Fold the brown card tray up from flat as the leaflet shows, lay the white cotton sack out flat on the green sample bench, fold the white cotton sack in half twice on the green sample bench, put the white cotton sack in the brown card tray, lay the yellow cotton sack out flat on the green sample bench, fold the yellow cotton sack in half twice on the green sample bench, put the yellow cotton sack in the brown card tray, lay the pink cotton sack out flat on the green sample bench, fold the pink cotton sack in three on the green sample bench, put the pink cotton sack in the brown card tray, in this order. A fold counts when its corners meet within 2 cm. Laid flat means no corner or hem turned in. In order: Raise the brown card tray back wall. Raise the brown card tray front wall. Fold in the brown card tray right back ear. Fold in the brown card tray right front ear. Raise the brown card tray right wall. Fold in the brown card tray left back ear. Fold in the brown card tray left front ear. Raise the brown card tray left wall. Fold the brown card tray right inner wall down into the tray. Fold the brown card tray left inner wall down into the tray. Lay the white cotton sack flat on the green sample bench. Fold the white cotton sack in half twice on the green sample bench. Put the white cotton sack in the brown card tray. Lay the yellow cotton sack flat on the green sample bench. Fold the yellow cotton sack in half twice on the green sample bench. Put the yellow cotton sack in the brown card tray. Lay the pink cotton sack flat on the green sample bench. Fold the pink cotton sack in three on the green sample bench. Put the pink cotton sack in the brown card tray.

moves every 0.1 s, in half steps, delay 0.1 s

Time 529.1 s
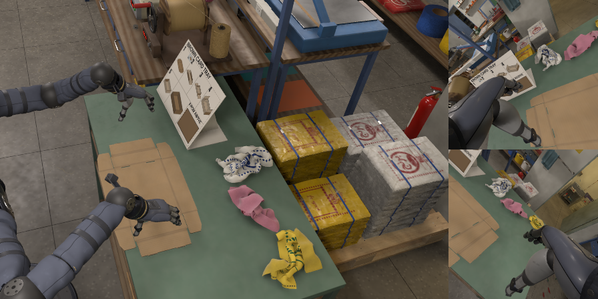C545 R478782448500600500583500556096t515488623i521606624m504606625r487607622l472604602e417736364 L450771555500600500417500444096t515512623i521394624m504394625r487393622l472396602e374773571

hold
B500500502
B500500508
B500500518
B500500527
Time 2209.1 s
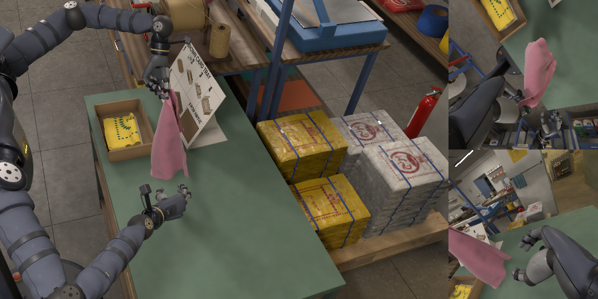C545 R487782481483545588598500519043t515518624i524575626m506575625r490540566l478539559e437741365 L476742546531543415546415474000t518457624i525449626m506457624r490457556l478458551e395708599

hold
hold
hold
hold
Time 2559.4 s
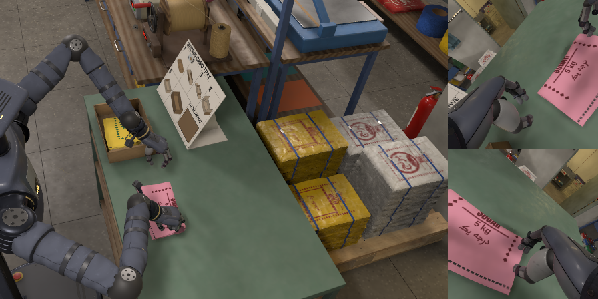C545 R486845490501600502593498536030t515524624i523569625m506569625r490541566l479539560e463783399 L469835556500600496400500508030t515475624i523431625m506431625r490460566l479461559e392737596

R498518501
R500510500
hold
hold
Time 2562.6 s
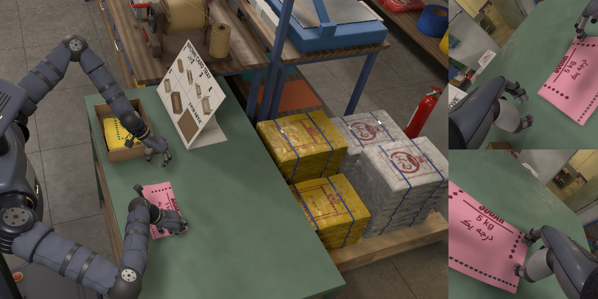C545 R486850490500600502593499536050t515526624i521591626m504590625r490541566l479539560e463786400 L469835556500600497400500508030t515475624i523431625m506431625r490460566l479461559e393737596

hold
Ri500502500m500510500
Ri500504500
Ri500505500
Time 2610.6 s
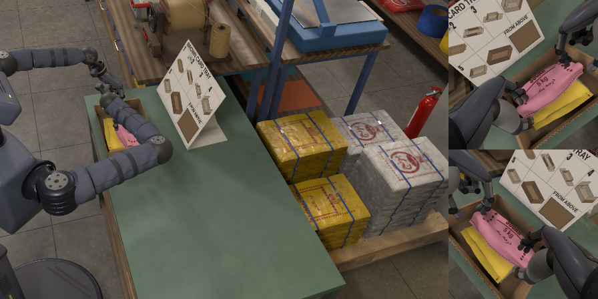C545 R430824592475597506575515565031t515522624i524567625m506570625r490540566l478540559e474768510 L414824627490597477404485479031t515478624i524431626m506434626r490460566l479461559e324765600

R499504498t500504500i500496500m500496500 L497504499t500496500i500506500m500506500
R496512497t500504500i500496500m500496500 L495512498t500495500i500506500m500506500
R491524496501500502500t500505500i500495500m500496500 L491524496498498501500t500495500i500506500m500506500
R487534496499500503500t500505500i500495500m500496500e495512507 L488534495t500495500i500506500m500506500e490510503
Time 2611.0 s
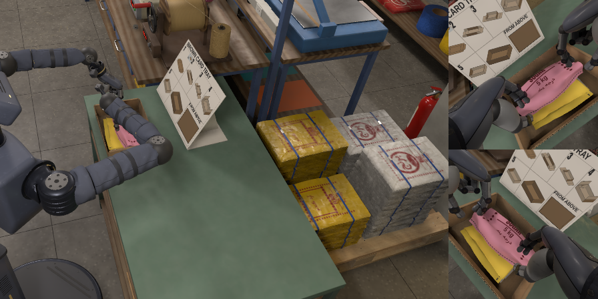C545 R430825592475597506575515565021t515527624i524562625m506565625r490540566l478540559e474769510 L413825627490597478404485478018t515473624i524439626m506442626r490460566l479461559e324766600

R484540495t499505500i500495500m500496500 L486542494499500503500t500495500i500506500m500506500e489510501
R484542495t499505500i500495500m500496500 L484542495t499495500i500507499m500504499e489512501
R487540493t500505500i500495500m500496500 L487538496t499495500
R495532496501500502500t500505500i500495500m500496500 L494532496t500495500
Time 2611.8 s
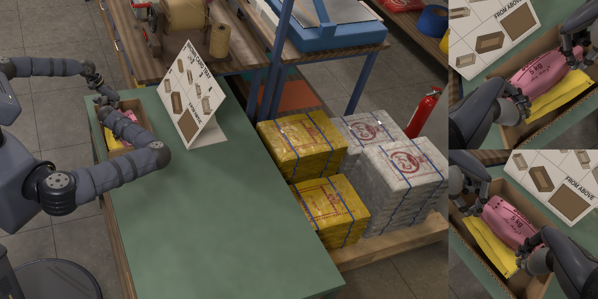C545 R426840591473596506574517565000t515539625i524551626m506555625r490540566l478540559e473776511 L410839626488596476404483478000t515461625i524449625m506450625r490460566l479461559e322772600

R512512505t500506500m500495500 L512512505t502483493i497508497m499508496r500500498l500500499
R513510504m500495500 L513510503t504469484i495515492m498515491r500500497l501500497
R513508504t500506498i499497499m500498499 L513508503t506460475i494521489m497521487r500500497
R513508504t502520492i496490496m499491495r500500498l501500499 L513508504r500500497l501499497
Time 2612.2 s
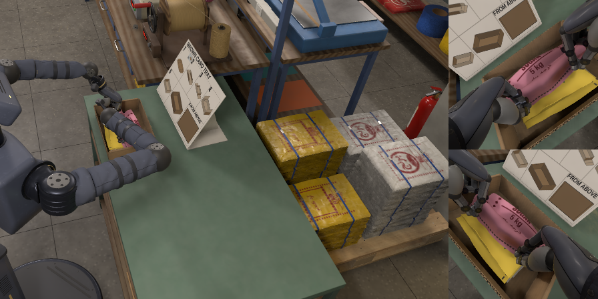C545 R429843592473596506574517565000t515541626i525550626m506550626r490540566l478540559e473778510 L412842627488596476404483478000t515456623i524451625m506451624r490460564l479461558e325774600

R512508505t504536483i493483492m498483490r500500497l501500497 L512508505t505466478i492517491r500500497l501500497
R512508505t506546473i491477488m497477486 L512508505i493518490r500500497l500500498
R511510503m497478486r500500497l500500498e500496500 L511508503i493519490r500500497l500500498
R507510501i491480489r500500497l500500498e500498500 L508510503r500499497l500500498
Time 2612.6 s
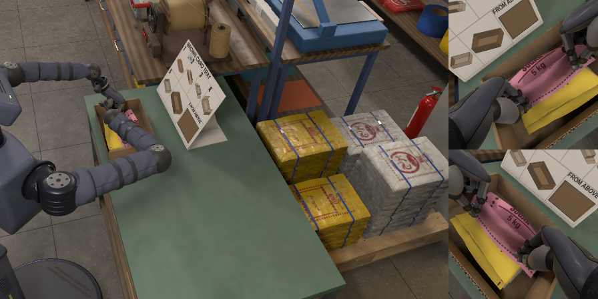C545 R431844593473596506574517565000t515547624i525547625m506548625r490540563l479540557e473779510 L415844628488596476404483478000t515452622i524453625m506453624r490460560l479461555e329776599

R505510502l500500498 L505510502t506466478l500499498
R503510501t506541474r500500497l501501498 L503508501i493519490m498518488r500499498
R503508501l501501498 L504504503r500499498l500499499
Rr500501497l500501498 Lt506465477m498519487l500499499
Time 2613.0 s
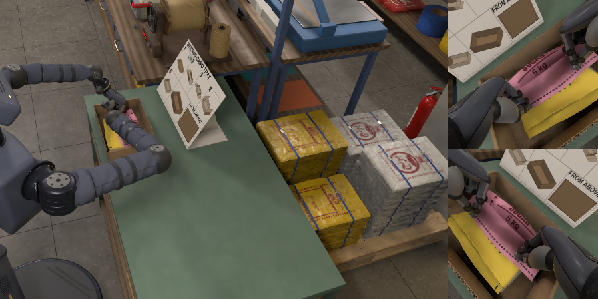C545 R433846593474596506574517565000t515548624i524547625m506547625r490540560l479540554e473779510 L416846628488596476404483478000t515452622i524453625m506453624r490459557l479460552e331777598

Rl500500498 Li493519489r499499499l500499499
Rl500500498 Lr499498499l500499499
Rr499501499l500501499
Rr499501499l500501499 Lm498519488
R500502500
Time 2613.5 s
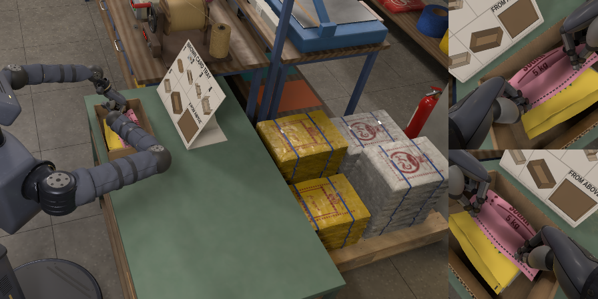C545 R433846593474596506574516565000t515548624i524547625m506547625r490542556l478542551e473779509 L416846628488597477404483478000t515452622i524454624m506454624r490457556l478458551e332778598

Rr500501499 L500502500
R497504499 L497502499
R495504498r500501499 L495502498
R492504497 L493502499
R492504497 L492502497
R489504497 L491502496
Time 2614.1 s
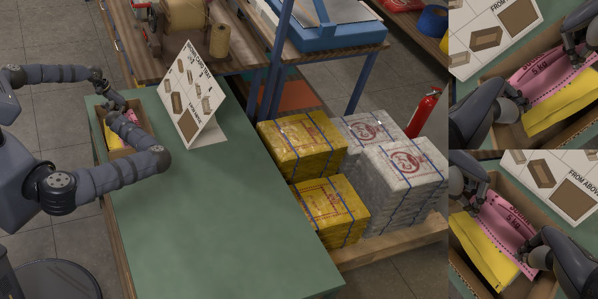C545 R432847593474596506574516565000t515549624i524547625m506547625r490543556l478542551e473779510 L415847628488597477404483478000t515452622i524454624m506454624r490457556l478458551e331778599

R488504495 L491500496
R488504495 L491500496
R489502497 L491500496
R489502497 L491500496
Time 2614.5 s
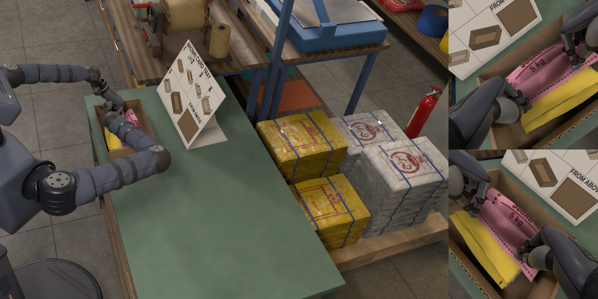C545 R430847592474596506574517565000t515549624i524547625m506547625r490543556l478542551e473780510 L413847627488597477404483478000t515452622i524454624m506454624r490457556l478458551e328777599

R488502495 L489500497
R488502495 L489500497
R489502497 L489500497
R488502495 L491500496
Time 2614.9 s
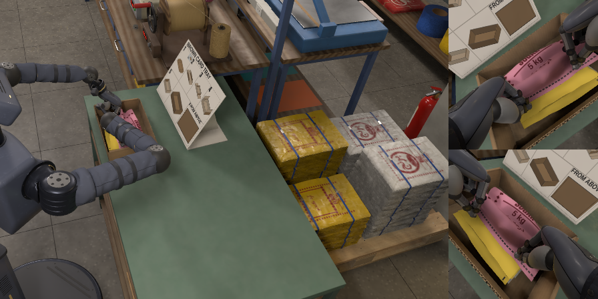C545 R428847591474596506574517565000t515549624i524547625m506547625r490543556l478542551e472780511 L411847626488597477404483478000t515452622i524454624m506454624r490457556l478458551e325777600

R488502495 L492502497
R489502497 L493502499
L495500498
hold
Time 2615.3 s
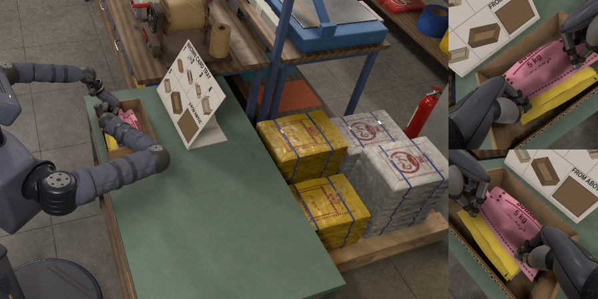C545 R426847590474596506574516565000t515549624i524547625m506547625r490543556l478542551e472780511 L409848626488597477404483478000t515452622i524454624m506454624r490457556l478458551e323777600

R497502499
hold
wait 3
L504482500e505486502
L511466503e513480503
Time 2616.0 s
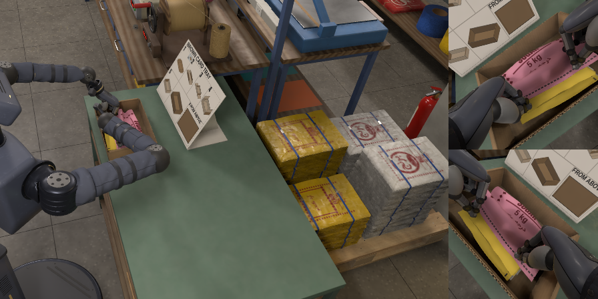C545 R426847590474596506574517565000t515549624i524547625m506547625r490543556l478542551e472780511 L409847626488597477404483478000t515452622i524454624m506454624r490457556l478458551e322777600

L531464513e536484495
L548474518
L539492514
L519510506t502491496i498503498m500503497r500500501l501500501
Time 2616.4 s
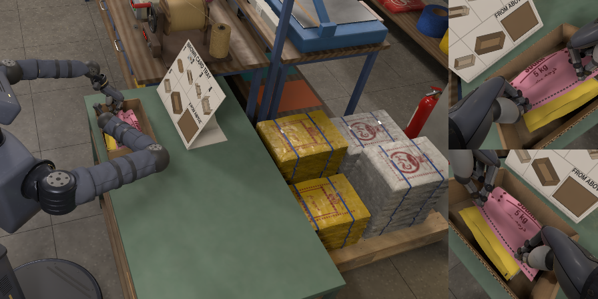C545 R426847590474596506574517565000t515549624i524547625m506547625r490543556l478542551e472780511 L415840628489597477404483478000t515452622i524454624m506454624r490457556l478458551e330773599

L506516504r500501503l501501502
L501520502t502487494i497506497m500505496l501501503
L500522500t506465477i492522489m497520487l500501501
L500520500r500500499l500500499
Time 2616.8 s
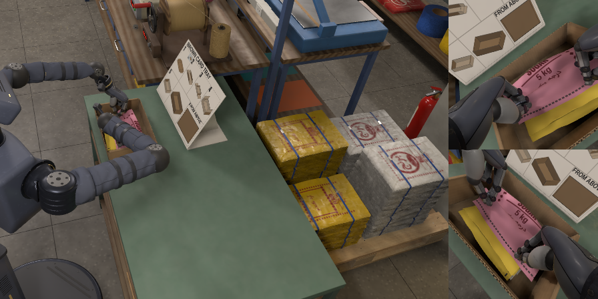C545 R426847590474596506574517565000t515549624i524547625m506547625r490543556l478542551e472780511 L418844629488596476404483478000t516452622i524450625m506452624r490458558l479459553e334776598

L500516500m497520488l500499498
L500512500r500499498
L500506500m497519487
Lt506465477
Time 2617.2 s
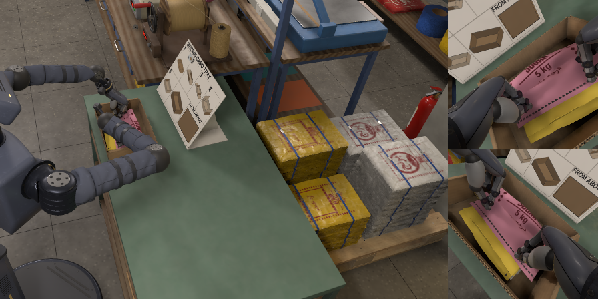C545 R426847590474596506574517565000t515549624i524547625m506547625r490543556l478542551e472780511 L418847629488597477404483478000t515452622i524454624m506454624r490458557l478459551e334778597

Lr500500499
Lm497519487
hold
L498502501
L497502499
L495502498
L492502497
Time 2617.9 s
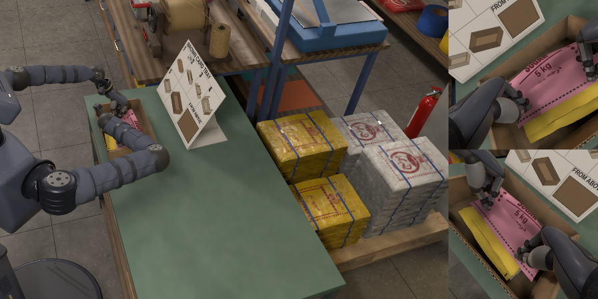C545 R426847590474596506574517565000t515549624i524547625m506547625r490543556l478542551e472780511 L418847629488597477404483478000t516451622i524454624m506454624r490457556l478458551e334778597

L491500496
L491500496
L489502497
L489502497
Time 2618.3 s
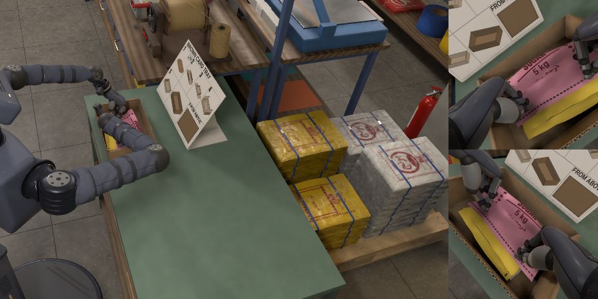C545 R426847590474596506574517565000t515549624i524547625m506547625r490543556l478542551e472780511 L416847628488597477404483478000t516451622i524454624m506454624r490457556l478458551e331778598

L489500497
L489502497
L491502496
L492502497
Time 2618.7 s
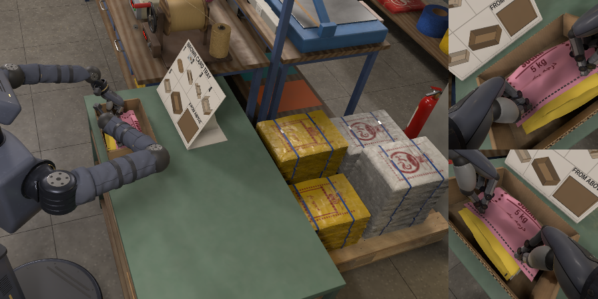C545 R426847590474596506574517565000t515549624i524547625m506547625r490543556l478542551e472780511 L414848627489597477404483478000t516451622i524454624m506454624r490457556l478458551e328778599

hold
hold
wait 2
R500500500 L499498498
R500496500 L499496498
